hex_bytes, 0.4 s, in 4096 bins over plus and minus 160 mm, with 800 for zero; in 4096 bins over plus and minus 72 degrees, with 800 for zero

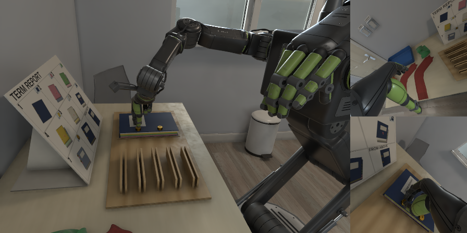R -109 402 784, -1 100 0, -31 0 95, 3, tips 16 39 123, 23 58 125, 6 58 124, -10 40 65, -22 39 58. L 198 124 347, 0 100 0, 92 0 39, 96, tips 15 12 123, 21 -106 124, 4 -106 125, -13 -107 122, -28 -104 102. Base. Camera 466, 3 43 90, 100 -6 0

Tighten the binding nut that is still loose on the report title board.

8048038067FE7FD7EEEA07F67D581980E81081480080A80D8017FD8127FE80380F800800800800800800000800800800800800800800800800800800800800800800800800800
